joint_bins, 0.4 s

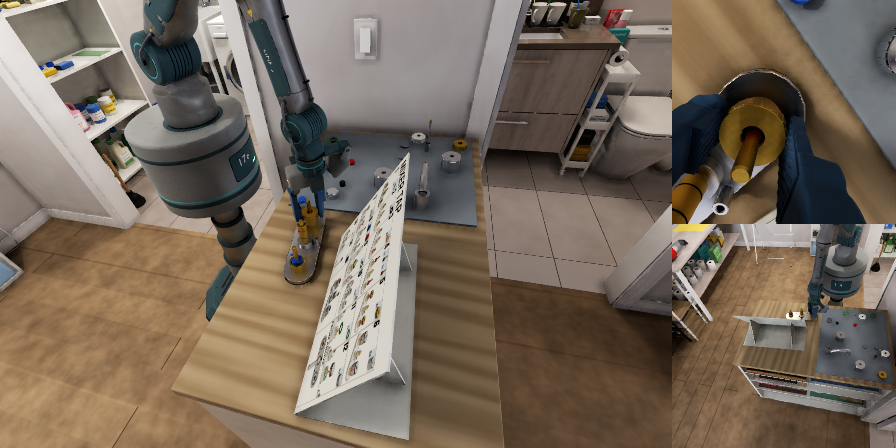R joints 22 44 120 0 16 33, 448 -171 45, 0 0 -100, 82 57 0, 43. Torso joints 305. Base. Camera 694 -761 615, -23 68 -70, 97 25 -8

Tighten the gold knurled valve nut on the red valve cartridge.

129 129 126 129 130 146 109 128 128 128 128
